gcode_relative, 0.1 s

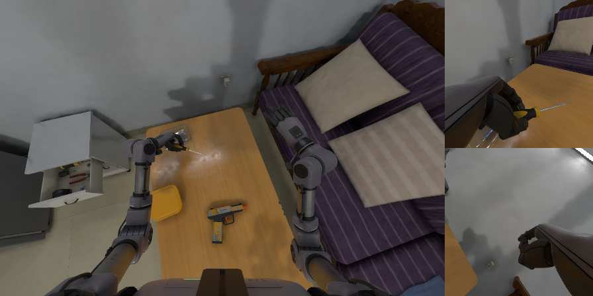R 527 -213 452, 67 16 -73, 56 54 63, 25, tips 28 82 92, 26 108 124, 5 135 117, -16 106 122, -40 102 103. L 500 218 276, -12 -44 -89, -96 26 0, 16, tips 15 -30 124, 22 -60 125, 5 -63 125, -12 -43 55, -28 -40 51. Base. Head 0 69. Camera 216 -1 989, 36 0 -93, 0 -100 0

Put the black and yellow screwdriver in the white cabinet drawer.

T1 G91 G1 X0.0 Y0.0 Z0.0 A0.0 B0.0 C0.0 S22.1
T2 G91 G1 X0.0 Y0.0 Z0.0 A0.0 B0.0 C0.0 S0.9
M100 (base) 6.6 19.2 1.1
